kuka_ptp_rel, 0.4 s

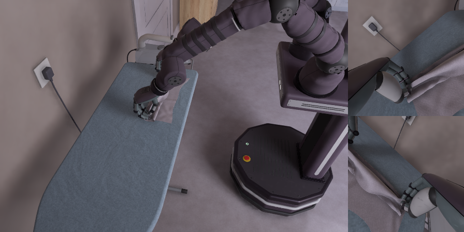R joints -47 65 -19 80 -46 23 69, 693 168 903, -1 0 -100, 99 11 -1, 0, tips 15 42 138, 20 54 141, 4 49 140, -12 45 136, -27 47 121. L joints 8 40 -12 81 5 20 -26, 704 421 903, -1 0 -100, -100 2 1, 0, tips 15 -39 138, 21 -51 140, 4 -48 140, -12 -44 136, -27 -47 121. Torso joints 530. Camera 437 1115 1622, 16 -69 -71, -97 -22 -1

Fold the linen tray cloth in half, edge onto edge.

R: PTP_REL {A1 -3.37, A2 -1.24, A3 -2.85, A4 4.55, A5 0.17, A6 -2.37, A7 2.55}
L: PTP_REL {A1 0.05, A2 -3.10, A3 -0.11, A4 5.18, A5 0.56, A6 -2.12, A7 -1.28}
